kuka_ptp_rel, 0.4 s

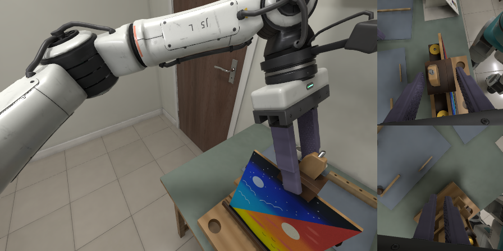R joints 144 60 -125 113 -62 94 139, 380 -300 1122, 0 0 -100, -100 5 0, 13. L joints 102 5 -79 81 -56 84 -50, 350 -129 1140, -32 -38 -87, -77 64 0, 57. Torso joints 399. Base. Head 15 40. Camera 152 22 1378, 74 20 -64, 26 -97 0

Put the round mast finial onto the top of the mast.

R: PTP_REL {A1 -8.53, A2 -7.49, A3 0.10, A4 -2.72, A5 -5.79, A6 -7.42, A7 -6.40}
R: GRIP(48.5)
L: PTP_REL {A1 2.74, A2 0.62, A3 2.39, A4 -4.27, A5 2.31, A6 5.08, A7 -1.73}
